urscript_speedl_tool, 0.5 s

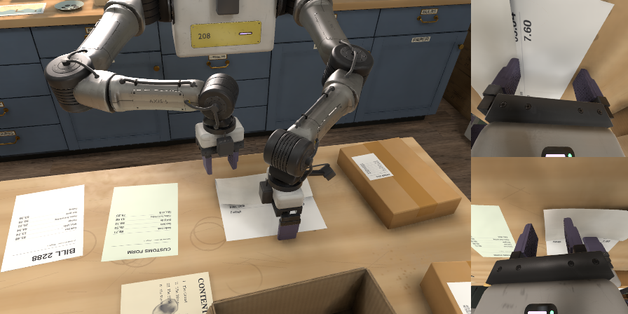R -27 579 689, 0 100 0, 94 0 33, 48. L 105 631 578, 0 100 1, 17 1 -98, 94. Base. Camera 1503, 1 63 78, 100 -1 0

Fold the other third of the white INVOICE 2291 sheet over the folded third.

speedl(in_tool([-0.026, -0.022, -0.078, -0.03, 0.03, -1.07]), a=5) # right
rq_move(25) # right
speedl(in_tool([0.000, -0.011, 0.000, 0.00, 0.00, 0.00]), a=5) # left
rq_move(39) # left
set_base([0.000, 0.000, 0.000])
